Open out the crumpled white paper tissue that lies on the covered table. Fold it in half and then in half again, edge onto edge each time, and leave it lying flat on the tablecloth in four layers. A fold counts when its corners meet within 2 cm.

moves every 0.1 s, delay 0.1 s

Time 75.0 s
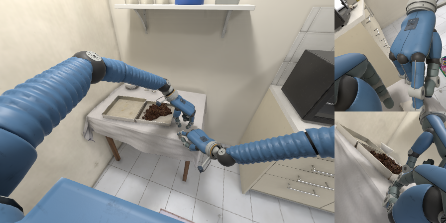C540 R535686382484593534461462584000t556624651i550675693m509564603r481560595e632564296 L528667410501600500403501524012t527452698i528398700m511430619r482435606e431546359

R501513501 L500500499
R501507500
R501497499
R500492500
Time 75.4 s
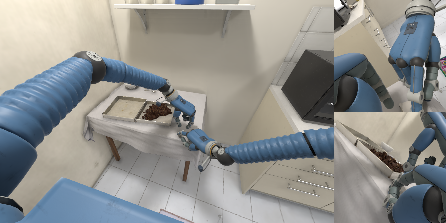C540 R535689383484593534461462584000t556624651i551677693m509564603r481560595e632566296 L528667410501600500403501525012t527452698i528398700m511430619r482435606e431546359

R500490503
R501492506
R501502506
R501510505
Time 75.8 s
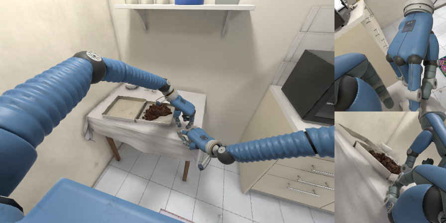C540 R535686384484593534461462584000t556624651i550676693m509564603r481560595e632564296 L528667410501600500403501525012t527452698i528398700m511430619r482435606e431546359

R500512501
R501506500
R501497499
R501491499
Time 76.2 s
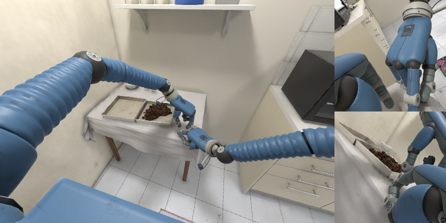C540 R536689385484593534461462584000t556624651i551677693m509564603r481560595e631566296 L528667410501600500403501525012t527452698i528398700m511430619r482435606e431546359

R503485497
R507481493
R520483484e521486487
R534487476e533490476
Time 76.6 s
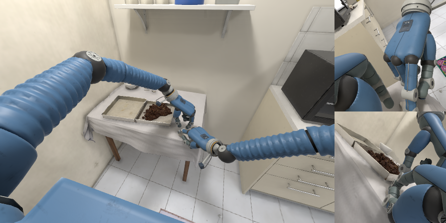C540 R537685385484592535461462584000t556624651i550676693m509564603r481560595e633562296 L528667410501600500403501525012t527452698i528398700m511430619r482435606e431546359

R548494474e542496466
R554499478
R541502485
hold
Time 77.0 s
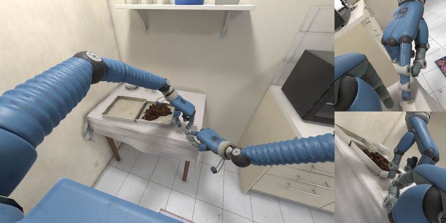C540 R550681377485592535461462584000t556624651i550676693m509564603r481560595e645559286 L528667410501600500403501525012t527452698i528398700m511430619r482435606e431546359

hold
hold
hold
R492502510
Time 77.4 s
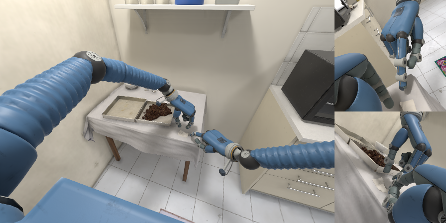C540 R556682375484592535461462584000t556624651i550676693m509564603r481560595e649560282 L528667410501600500403501524012t527452698i528398700m511430619r482435606e431546359

R485504519
R480507522
R483509517
R490510508
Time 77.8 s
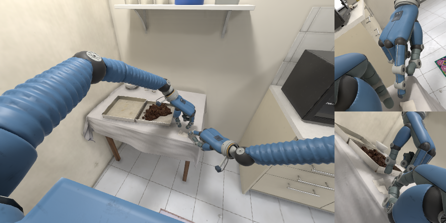C540 R552683380484593534461462584000t556624651i550676693m509564603r481560595e644560286 L528667410501600500403501525012t527452698i528398700m511430619r482435606e431546359

R496512503
R499513500
R500513499
R500509499 L500500499
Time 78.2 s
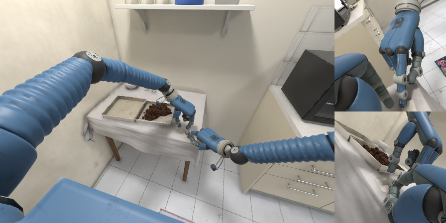C540 R550687383484593534461463584000t556624651i550676693m509564603r481560595e641563289 L528667410501600500403501524012t527452698i528398700m511430619r482435606e431546359

hold
R500496498
R498489499
R492485501
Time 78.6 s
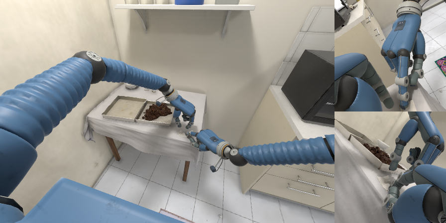C540 R550689383484592535461462584000t556624651i550676693m509564603r481560595e641565288 L528667410501600500403501524012t527452698i528398700m511430619r482435606e431546359

R484485504e489491511
R477490507
R475497508 L499500499
R482505507
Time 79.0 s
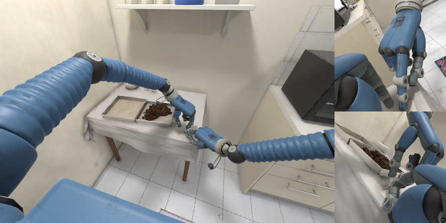C540 R545684384484593534461462584000t556624651i550676693m509564603r481560595e639562291 L528667410501600500403501525012t527452698i528398700m511430619r482435606e431546359

R491512504500500500500
R498515501
R500514499
R500509498
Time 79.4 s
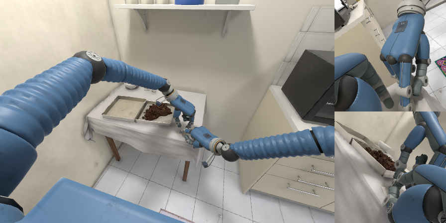C540 R541687386484593534461463584000t556624651i550676693m509564603r481560595e634563294 L528667410501600500403501525012t527452698i528398700m511430619r482435606e431546359

hold
R500496498
R499489498
R491484498
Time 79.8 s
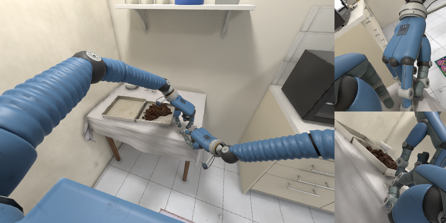C540 R541689386484593534461462584000t556624651i550676693m509564603r481560595e634566294 L528667410501600500403501524012t527452698i528398700m511430619r482435606e431546359

R483486498
R483496499
R490508499e492509504
R497515499
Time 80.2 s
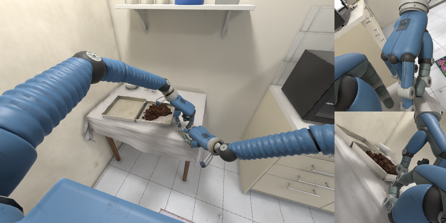C540 R537684385484593534461462584000t556624651i550676693m509564603r481560595e632562296 L528667410501600500403501525012t527452698i528398700m511430619r482435606e431546359

R500515499
R500510499
R500503499
R501496498
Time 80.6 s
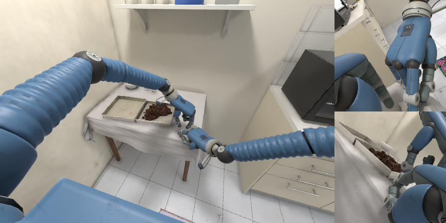C540 R536689386484593534461462584000t556624651i550676693m509564603r481560595e631566296 L528667410501600500403501525012t527452698i528398700m511430619r482435606e431546359

R500489499
R501485504
R501487508
R502497508
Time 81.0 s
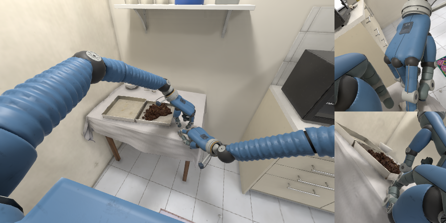C540 R536686386484592534461462584000t556624651i550676693m509564603r481560595e632564296 L528667410501600500403501524012t527452698i528398700m511430619r482435606e431546359

R501508504
R501514500
R500514499
R500509499
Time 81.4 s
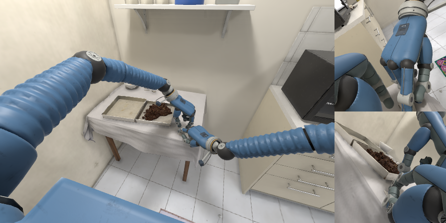C540 R537687388484593534461463584000t556624651i550676693m509564603r481560595e631564297 L528667410501600500403501525012t527452698i528398700m511430619r482435606e431546359

R500503500
R500496498
R500489498
R503483496
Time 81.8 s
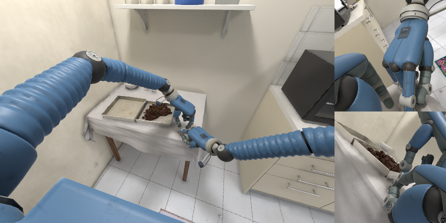C540 R536689388484593534461462584000t556624651i550676693m509564603r481560595e631566297 L528667410501600500403501525012t527452698i528398700m511430619r482435606e431546359

R508482493e509486496
R522484485e522488486
R538489479e534492475
R552494477e542497466
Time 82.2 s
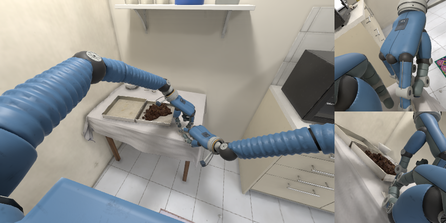C540 R539683386484593534461462584000t556624651i550676693m509564603r481560595e634561295 L528667410501600500403501525012t527452698i528398700m511430619r482435606e431546359

R556499479
R542502485
R522502492 L500500499
hold
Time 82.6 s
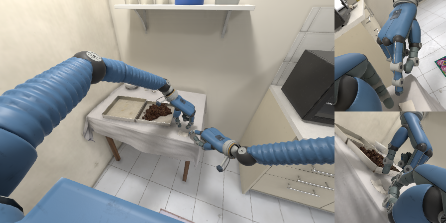C540 R556682379484592535461462584000t556624651i550676693m509564603r481560595e648559283 L527667410501600500403501524012t527452698i528398700m511430619r482435606e431546360

hold
hold
hold
hold
